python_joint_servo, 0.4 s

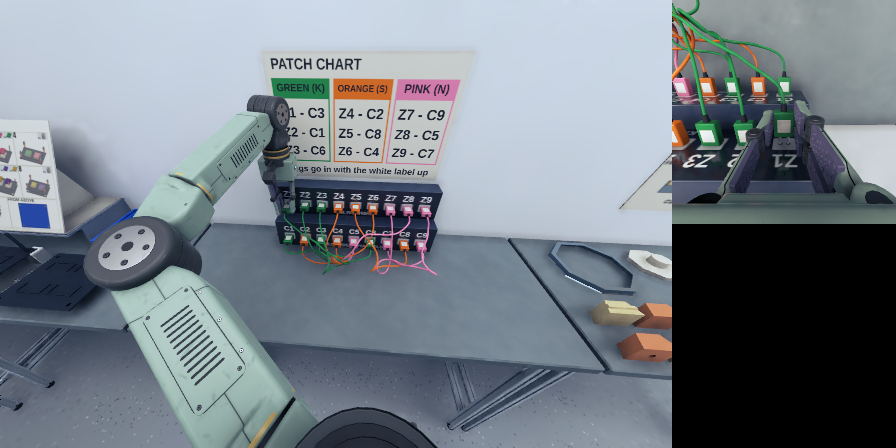R joints -73 104 76 75 79 106 162, 705 323 998, 1 -1 -100, -21 98 -1, 24. Torso joints 618. Base. Camera 238 26 1359, 75 23 -62, 30 -95 0
arm.servo_j([-1.278, 1.820, 1.326, 1.314, 1.378, 1.857, 2.836])
arm.gripper.move(0.024)
torso.move(0.618)
base.move(0.000, 0.000, 0.000)

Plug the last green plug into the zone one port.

arm.servo_j([-1.224, 1.824, 1.345, 1.231, 1.396, 1.855, 2.870])
arm.gripper.move(0.000)
